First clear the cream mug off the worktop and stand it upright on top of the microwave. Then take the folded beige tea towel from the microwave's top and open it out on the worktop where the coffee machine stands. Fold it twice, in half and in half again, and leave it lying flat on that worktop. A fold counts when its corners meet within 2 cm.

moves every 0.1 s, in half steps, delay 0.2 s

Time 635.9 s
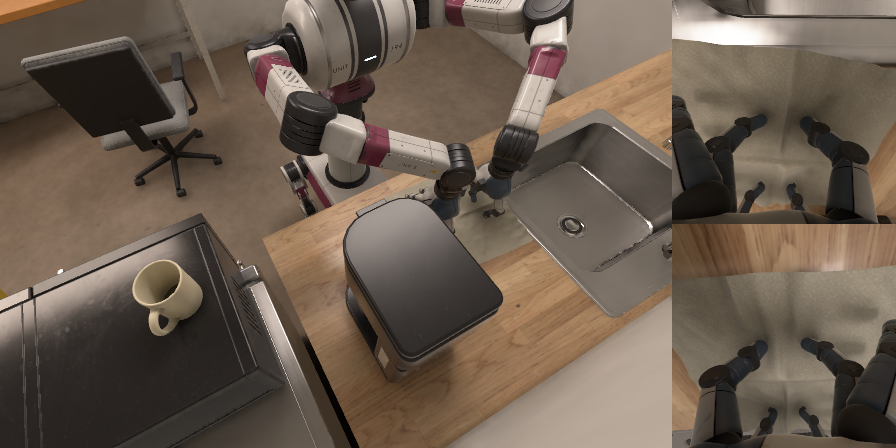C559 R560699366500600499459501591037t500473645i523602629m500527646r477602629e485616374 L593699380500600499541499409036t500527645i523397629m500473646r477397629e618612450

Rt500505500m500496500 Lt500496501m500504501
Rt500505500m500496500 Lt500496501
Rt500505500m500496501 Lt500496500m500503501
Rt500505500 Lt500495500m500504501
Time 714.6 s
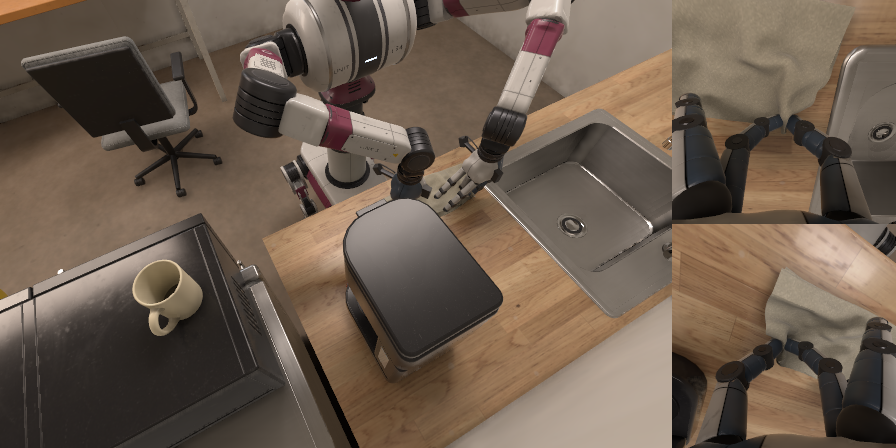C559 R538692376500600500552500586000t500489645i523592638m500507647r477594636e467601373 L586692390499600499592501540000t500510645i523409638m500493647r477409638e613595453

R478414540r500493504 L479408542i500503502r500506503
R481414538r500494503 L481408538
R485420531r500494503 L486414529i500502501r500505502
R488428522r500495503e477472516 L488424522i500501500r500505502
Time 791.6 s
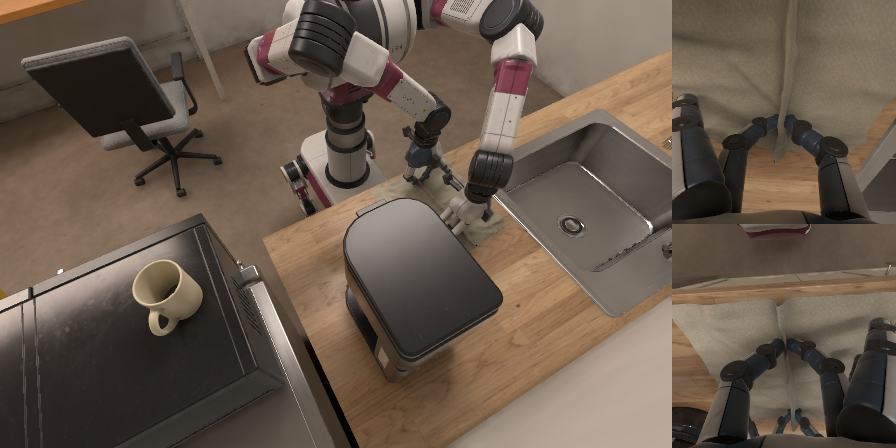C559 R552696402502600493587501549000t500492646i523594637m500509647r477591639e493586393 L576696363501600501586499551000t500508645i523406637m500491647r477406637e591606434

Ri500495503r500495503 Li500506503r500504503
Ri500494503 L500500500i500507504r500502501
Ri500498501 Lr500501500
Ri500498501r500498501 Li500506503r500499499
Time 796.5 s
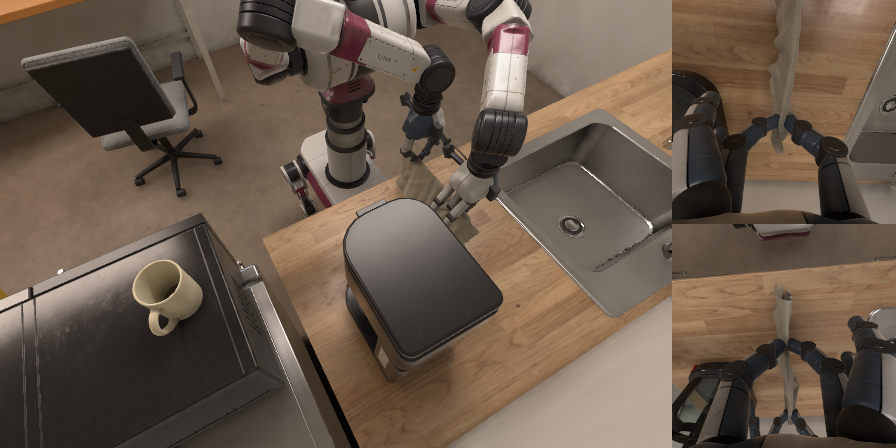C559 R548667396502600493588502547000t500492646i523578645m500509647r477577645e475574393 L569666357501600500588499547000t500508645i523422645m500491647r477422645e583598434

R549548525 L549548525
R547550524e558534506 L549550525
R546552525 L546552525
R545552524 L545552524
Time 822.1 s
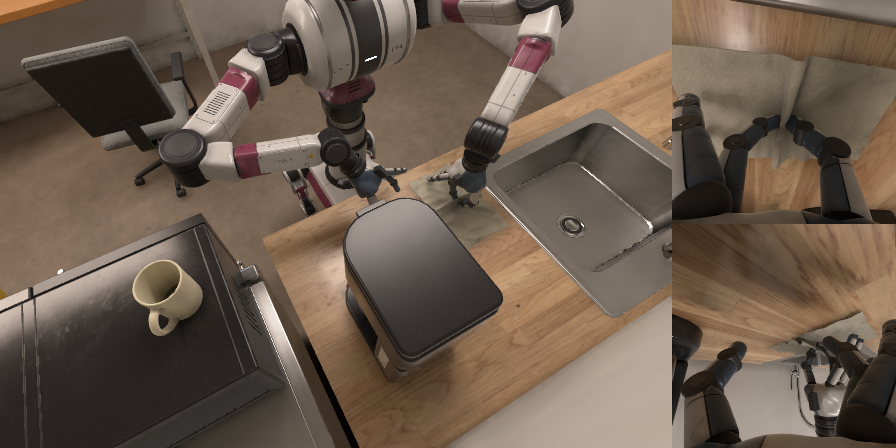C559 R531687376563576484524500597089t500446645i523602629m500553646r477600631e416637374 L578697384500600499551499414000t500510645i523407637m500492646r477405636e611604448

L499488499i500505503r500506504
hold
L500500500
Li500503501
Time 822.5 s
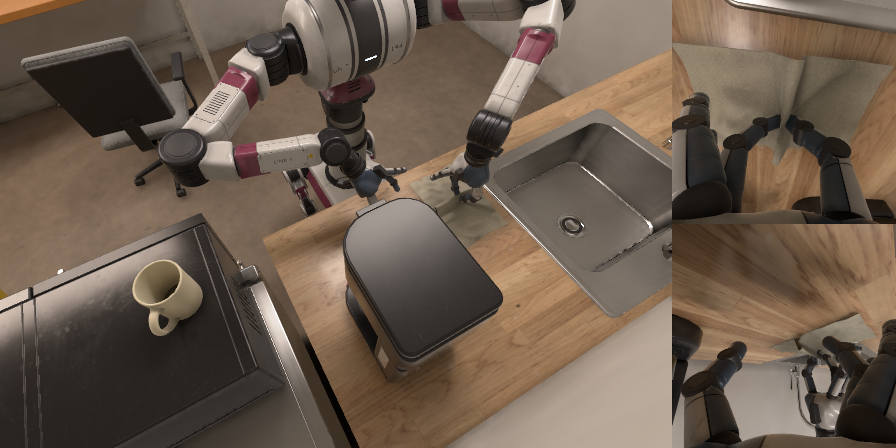C559 R531687376563576484524500597089t500446645i523602629m500553646r477600631e416637374 L578692384500600499551499414000t500510645i523414641m500492646r477413641e612601449

hold
Li500503501
L500484500i500504502
L500456497i500505502
L500436497
L500432497
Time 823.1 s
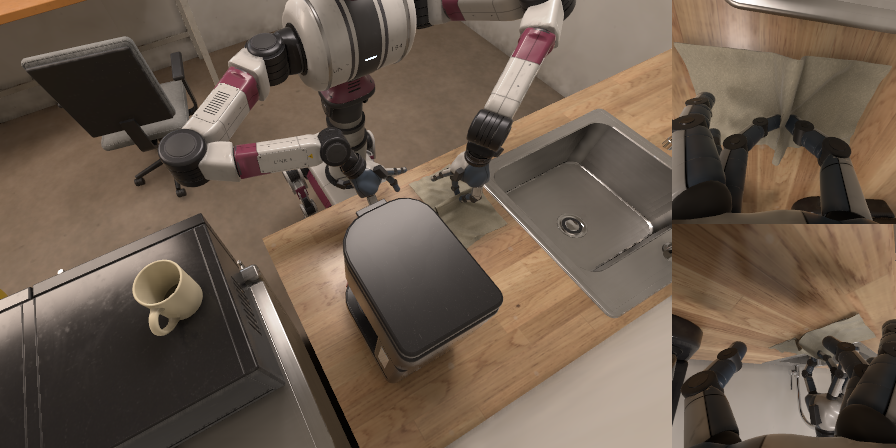C559 R531687376563576484524500597089t500446645i523602629m500553646r477600631e416637374 L578691384500600499551499414000t500510645i523418643m500492646r477415642e612600449

L502432493
L505432487500502500500
L506436483
L508440479501504499500
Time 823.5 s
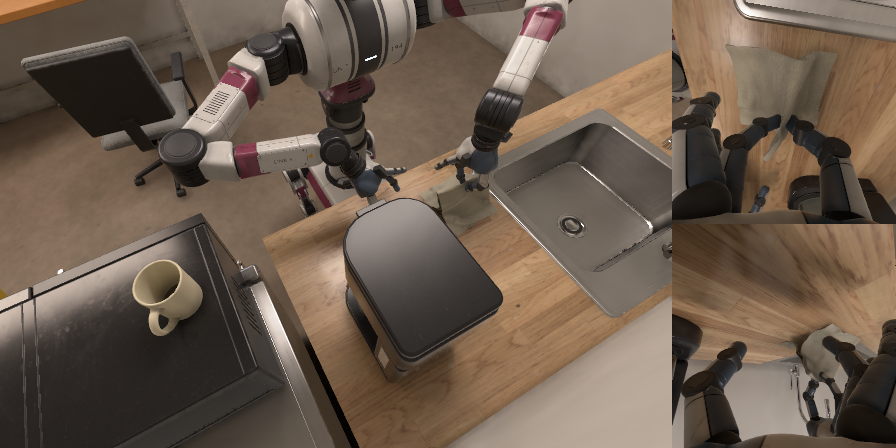C559 R531687376563576484524500597089t500446645i523602629m500553646r477600631e416637374 L578677383500600499551499414000t500510645i523423645m500492646r477415642e611594452

L511448471
L515462461500502500500
L518476455
L518486452
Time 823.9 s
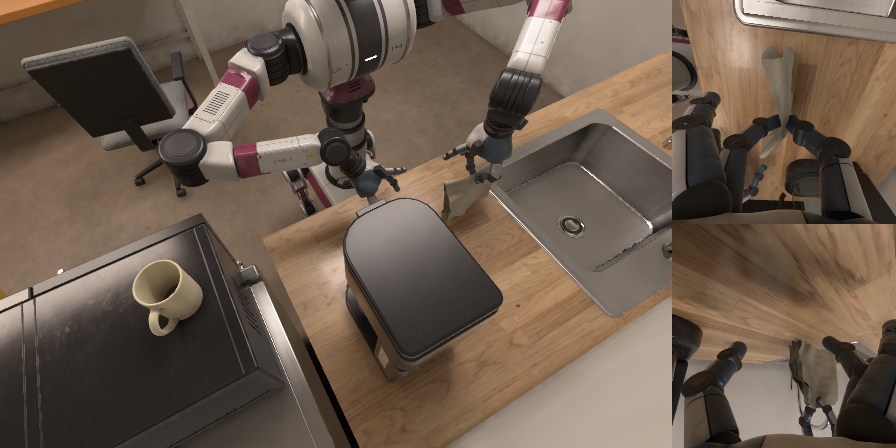C559 R531687376563576484524500597089t500446645i523602629m500553646r477600631e416637374 L580663379501600499549499413000t500510645i523423645m500492646r477415642e608591452

L514492462
L508498482
hold
hold
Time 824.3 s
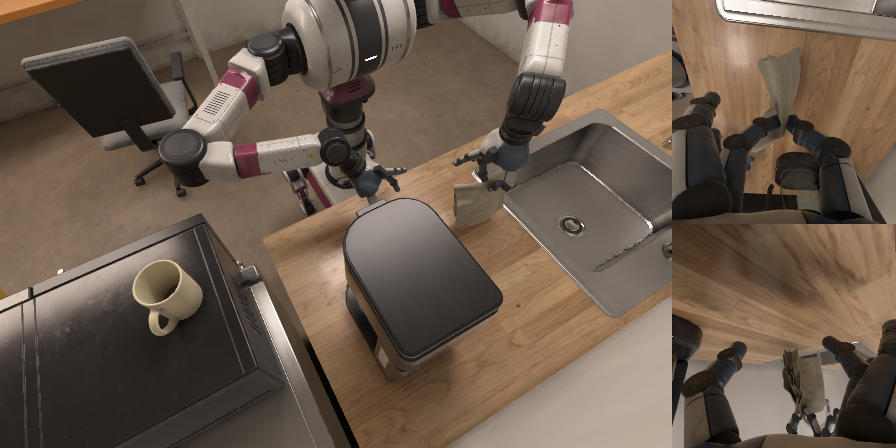C559 R531687376563576484524500597089t500446645i523602629m500553646r477600631e416637374 L584660369500600500549499413000t500510645i523423645m500492646r477415642e604594447

hold
L499500499
hold
hold
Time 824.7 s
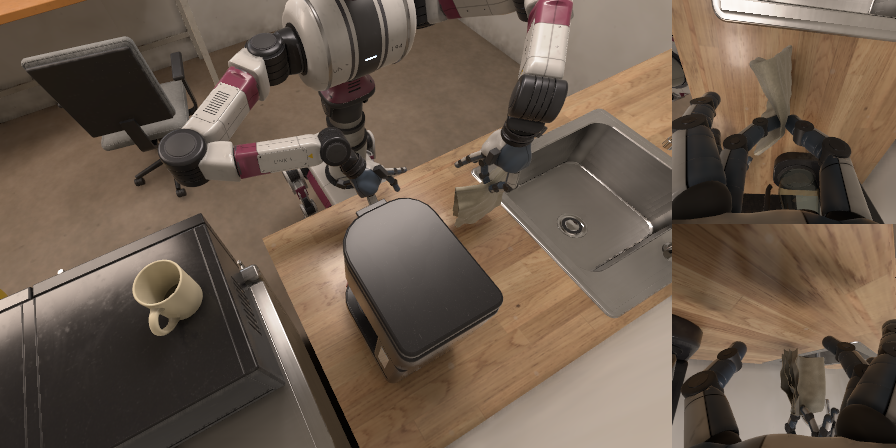C559 R531687376563576484524500597089t500446645i523602629m500553646r477600631e416637374 L584660369501600499549499413000t500510645i523423645m500492646r477415642e603594446

hold
hold
hold
hold
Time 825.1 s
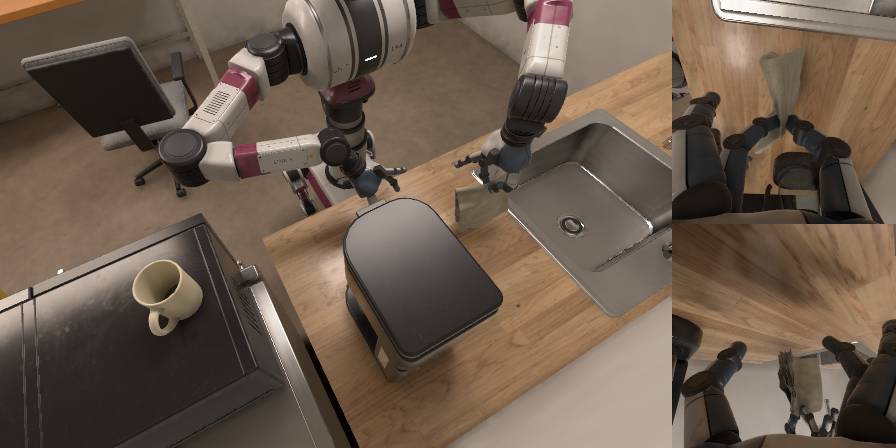C559 R531687376563576484524500597089t500446645i523602629m500553646r477600631e416637374 L584660369501600499549499413000t500510645i523423645m500492646r477415642e603594446

hold
hold
hold
hold
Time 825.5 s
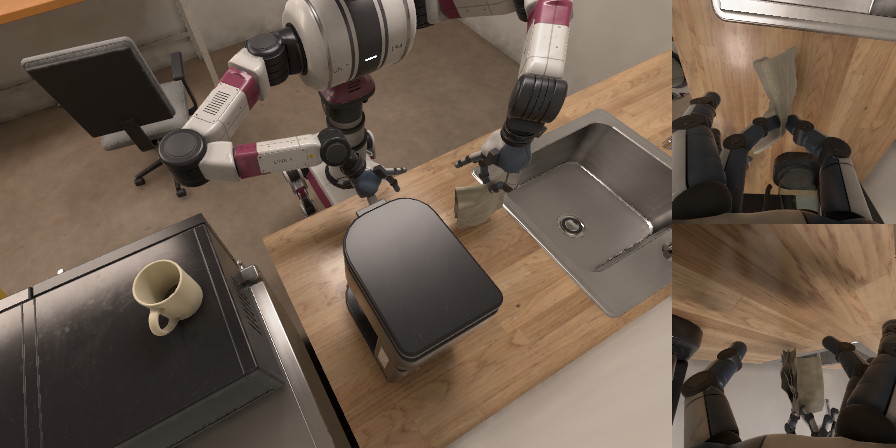C559 R531687376563576484524500597089t500446645i523602629m500553646r477600631e416637374 L584660369501600499549499413000t500510645i523423645m500492646r477415642e603594446

L500502503
L493514515
L484528529
L478536540
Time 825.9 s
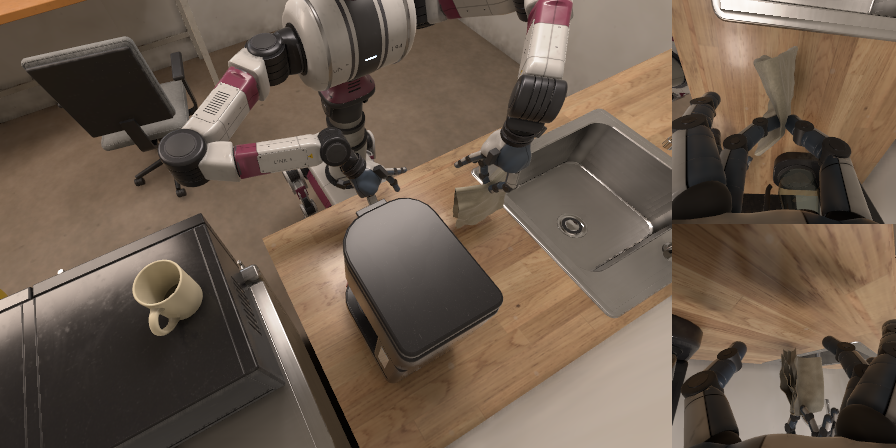C559 R531687376563576484524500597089t500446645i523602629m500553646r477600631e416637374 L584660369501600499549499413000t500510645i523423645m500492646r477415642e603594446

L476538545
L478540546
L478542543
L478544543
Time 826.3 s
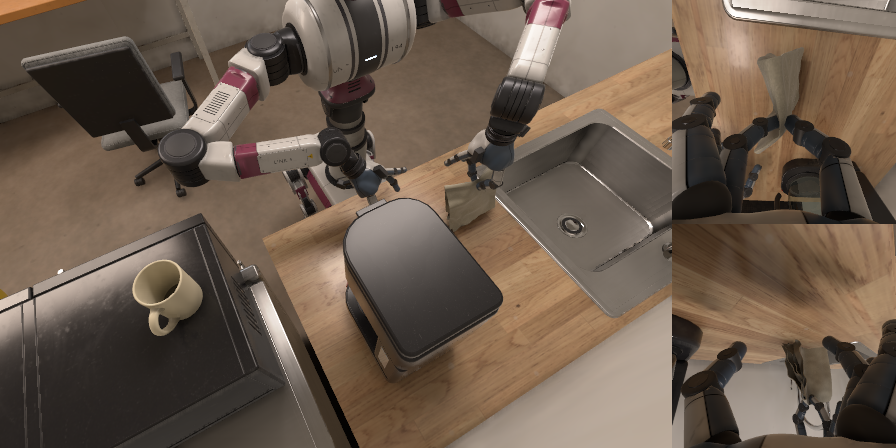C559 R531687376563576484524500597089t500446645i523602629m500553646r477600631e416637374 L580666376501600499549498413000t500510645i523423645m500492646r477415642e607593450

L478546543
L478548543
L478550543
L479550542
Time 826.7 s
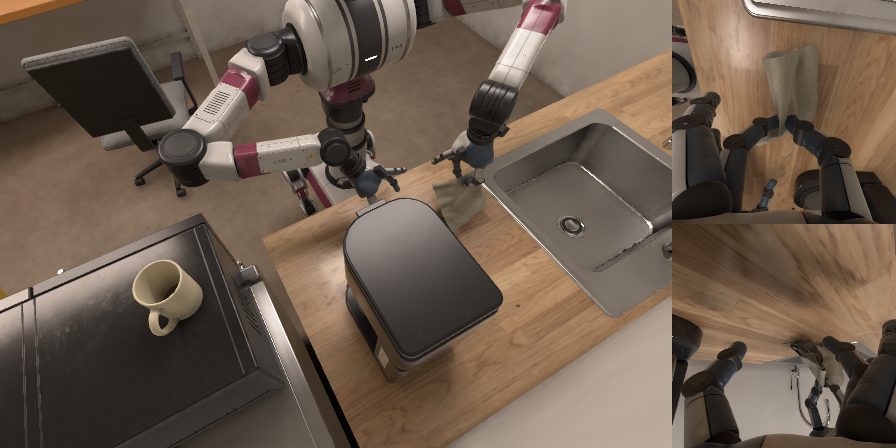C559 R531687376563576484524500597089t500446645i523602629m500553646r477600631e416637374 L575676386501600499549498413000t500510645i523423645m500492646r477415642e610593453

L479550539
L481546538
L481542535
L482536533
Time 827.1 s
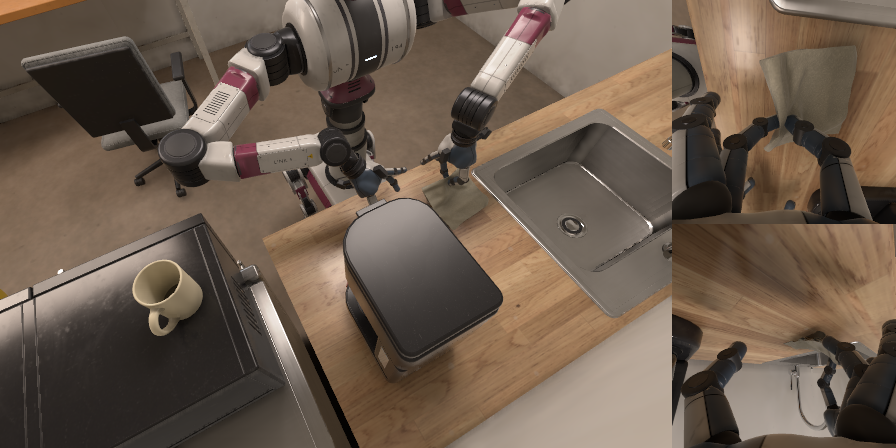C559 R531687376563576484524500597089t500446645i523602629m500553646r477600631e416637374 L570687395501600499549498413000t500510645i523423645m500492646r477415642e612594454

L484530529m500523488r500499499
L491520520t500493496i500493497m500513493r500495497
L495510510t500508499i500483491m500495498r500491494
L497504506t500519500i500477486m500482500r500484488
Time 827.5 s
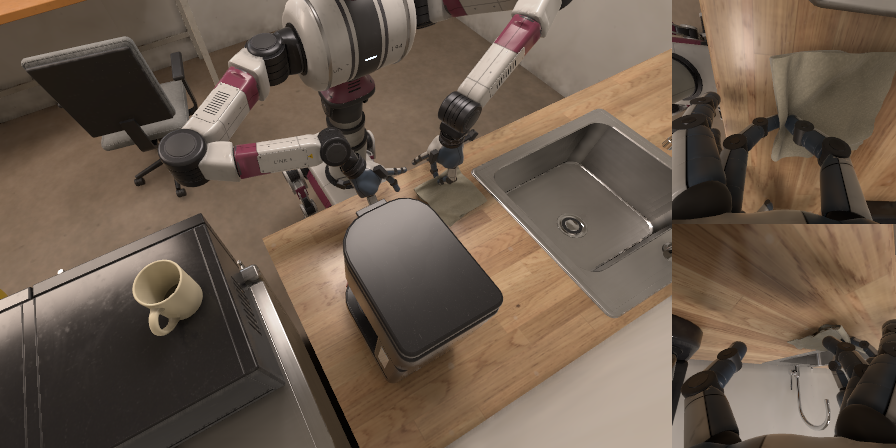C559 R531687376563576484524500597089t500446645i523602629m500553646r477600631e416637374 L567695402501600499549499413000t500510645i523423645m500492646r477415642e612595453

L496502504t500521501i500482487m500479501
L497502503i500490492r500490492
L497502506t500508500i500495496r500494494
L493502515m500498500r500496497
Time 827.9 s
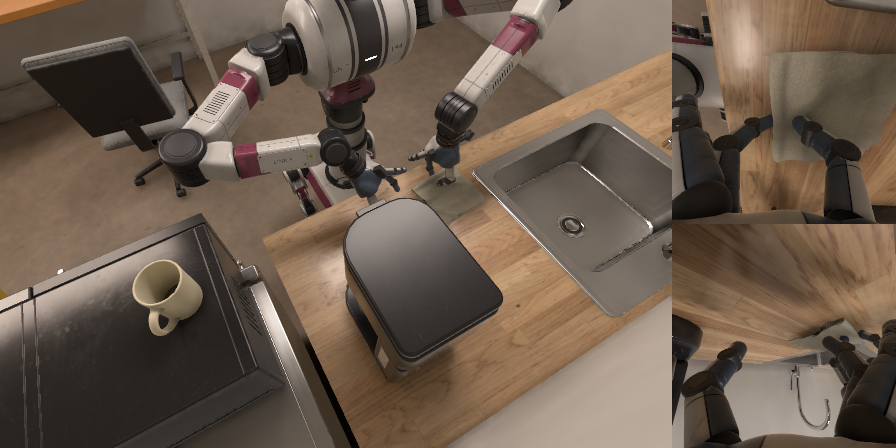C559 R531687376563576484524500597089t500446645i523602629m500553646r477600631e416637374 L566697404501600499549499413025t500522645i523402633m500480646r477403634e611595452

L487500524
L485500528
L487494527
L490470521
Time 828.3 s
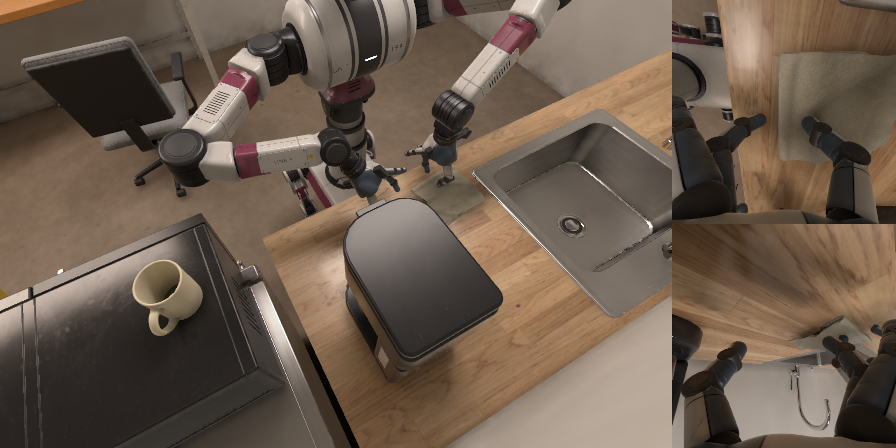C559 R531687376563576484524500597089t500446645i523602629m500553646r477600631e416637374 L564697407501600499549499413040t500530645i523397629m500472646r477398629e611594453

L494444511t500504500m500495500
L508428482t500513500m500487500
L522422454t500514500m500486500
L532424434503500500500m500489500
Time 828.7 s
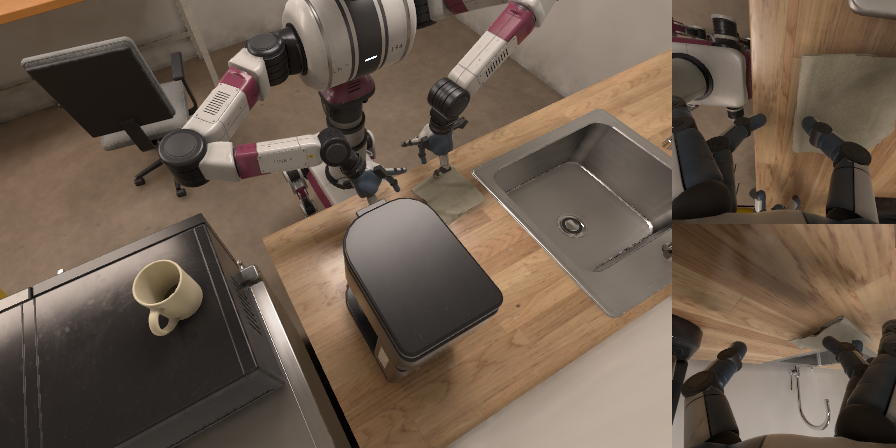C559 R531687376563576484524500597089t500446645i523602629m500553646r477600631e416637374 L562691411501600499549498413041t500530645i523397629m500471646r477397629e611589456

L537426426
L537428423501500501500
L534432429
L522458454
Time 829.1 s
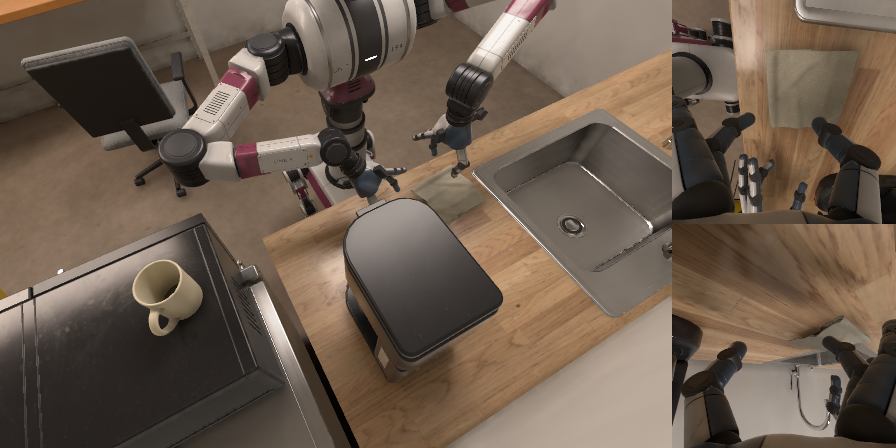C559 R531687376563576484524500597089t500446645i523602629m500553646r477600631e416637374 L568674399501600500548500413067t500543645i523397629m500458647r477397629e611587459

hold
hold
hold
hold
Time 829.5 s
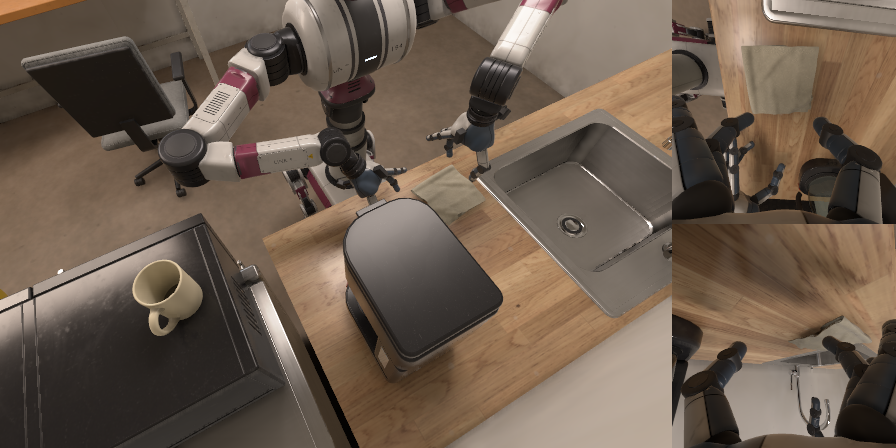C559 R531687376563576484524500597089t500446645i523602629m500553646r477600631e416637374 L573665389500600500549501413069t500544645i523397629m500457646r477397629e610587457

hold
L489532524499498499500t500496500m500504500
L479562550496496496500t500488500m500512500
L476574562494494497500t500488500m500512500
